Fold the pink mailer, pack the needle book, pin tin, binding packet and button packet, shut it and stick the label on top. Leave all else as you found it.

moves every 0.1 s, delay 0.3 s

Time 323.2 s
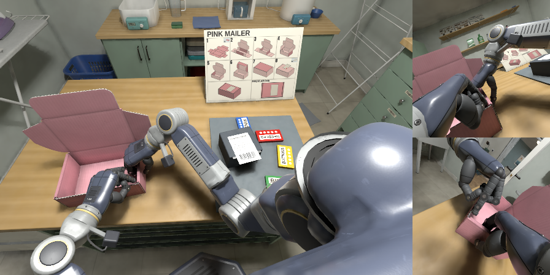C552 R448644326492600497403491476008t516537623i521561625m504560625r487560621l472560610e524630289 L444627309530577556506558418000t521457580i518459622m506456574r490460566l477461560e479628208 E468552

R501463500500501500500t499489500i500509500m500508500r500508500 L472488494500495486500i499496502
R504462499500503500500t499492500i500508500m500508500r500508500l500507500 L472490498500494484500i499497501
R512471496500507501500t500493500i500506500m500507500r500507500l500509500 L474491499500494483500i500497501
R521484494500512502500i500504500r500506500l500507500 L474491499500494483500
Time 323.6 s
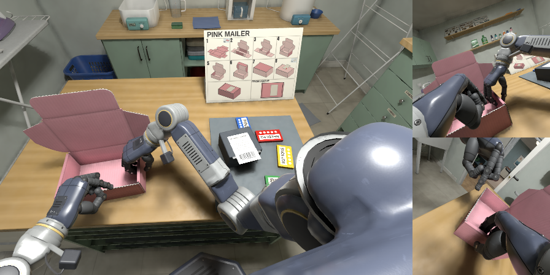C552 R448636327492600498403491476029t516526624i521571625m504569625r487569621l472569610e521628293 L434620303536573558514557419000t521456580i518455623m506456574r490460566l477461560e470631211 E468552

R526492494500516503500t500492500i500506500m500506500r500507500l500508499 L474490499501493483500
R527495495500517503500t500498500i500501500m500503500r500503500l500504500 L474491500501493484500i500501500
R527496495500517503500t500492500i500506500m500507500r500507500l501505500 L474492500500494484500i500501500
R526496494499517502500t500499500i501500500m500502500r500501500l500503500 L473491500500494483500
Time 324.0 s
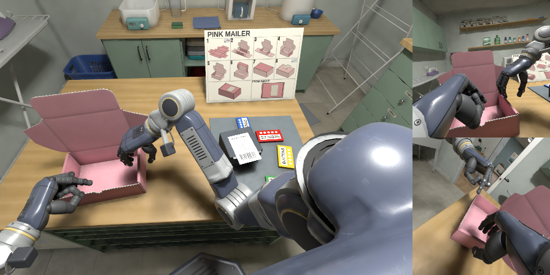C552 R455625325489599499401489490044t515518624i521577625m504577625r487576621l472578610e525630289 L422615303548563561536550421000t521456580i518452624m506456574r490460566l477461560e459633211 E468552

R527496496499517502500t500493500i500506500m500506500r500506500l500506500 L474491501500493483500
R529496499500516502500t500499500i500501500m499500500r501500500l500502500 L475491503500493484500i500499500
R534497506500516501500t500494500i500506500m500505500r500506500l501502500 L477491509501494484500
R539499514500516500500t500499500i500500501m500499500r501500500l500502500 L479491517501494483500
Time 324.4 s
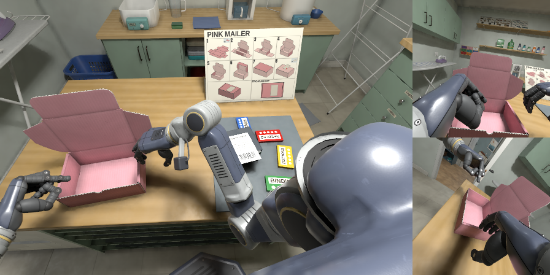C552 R466623323485599502403484517054t515513624i521581625m504582625r487582621l473584609e533633279 L410610304557549567555538426000t521456580i518453624m506456574r490460566l477461560e448634210 E468552

R542500518500516500500t500495500i500505500m500505500r500506500l500505499 L479492521500493483500i499498501
R543500520500516500500t500499500i500499500m500501500r500500501l500501500 L479492522500493484500i499498501
R543500520500516499500t500495500i500505499m500506500r500505500l500503499 L479491522500493484500e472494501
R543500519500516499500t500499500i500500499m500501500r500499500l500499500 L480491522500494484500
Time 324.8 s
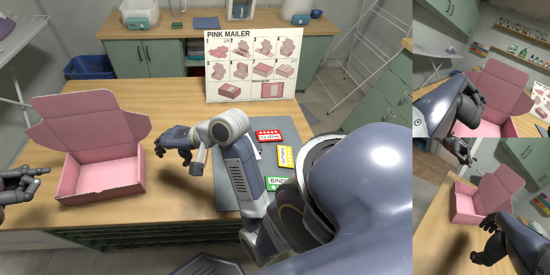C552 R482622328484598506410483541061t515509624i521585626m504585625r488586621l473589609e538634271 L400606310561533572569522431000t521456580i518454624m506456574r490460566l477461560e437633209 E468552

R542500519500516499500t500495500i500505500m500505500r500505500l500504499 L481492521500494484500
R543501520500516499500t500499500i500500501m500499500r499500500l499500500 L482492521500493484500
R543500521500516500500t500495500i500505500m500504500r500505500l500504499 L485493518500494487500
R543500520500516500500t500499500i500501500m500500499r500501500l500501500 L489495513500496491500
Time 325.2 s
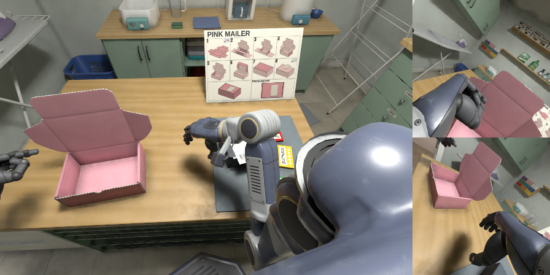C552 R501622337486599510423483562068t515505624i521588625m504589625r488588622l473590609e538634269 L390601320560518578579503438000t521456580i517453624m506456574r490460566l477461560e425629211 E468552

R543500519500516499500t500496500i500505500m500505500r500505500l500504498 L493497507501497494500
R543499519500516499500t500499500i499500500m500501500r500500499l499500500
R542500520500516499500t500496500i500504500m500504500r500504500l500503499
R542502520499516499500m500503500 L501499499
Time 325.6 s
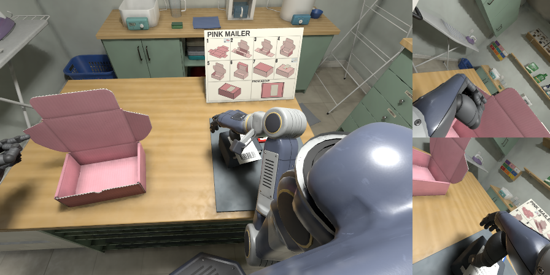C552 R522622347490599513444483581075t515502624i521592625m504591625r487592622l473594608e537634272 L383598327557506582582488444000t521456580i517453624m506456574r490460566l477461560e419627214 E468552

R541504521498517499500l500502499
R539506523497517499500
R538508524497517498500
R538508524496516498500
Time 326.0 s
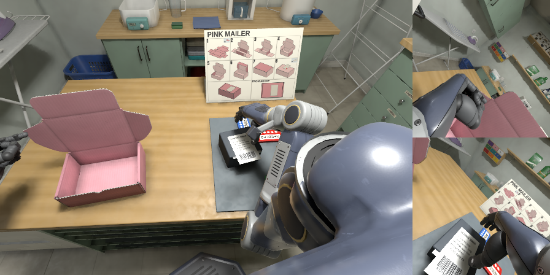C552 R539623355493599513462485591083t515498624i521596625m504595625r487596622l472596606e536633280 L383598328556506583582488445000t521456580i517453624m506456574r490460566l477461560e419627214 E468552

R533513520495513498500
R525521515494509498500
R516524510494505499500
R509522506495502499500
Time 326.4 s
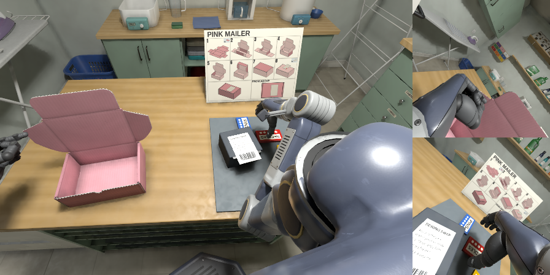C552 R556626366498600508486492599083t515498624i521596625m504596625r487596622l473594607e536631290 L383598328556506583582488445000t521456580i517453624m506456574r490460566l477461560e419627214 E468552

R504515503497500499500
R501506500
hold
hold
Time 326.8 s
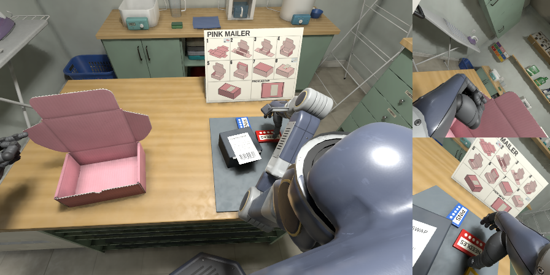C552 R562636370499600499492501600083t515498624i521596625m504596625r487596622l473594607e537631291 L383598327556506583582488445000t521456580i517453624m506456574r490460566l477461560e419627214 E468552

hold
hold
R501499499
hold
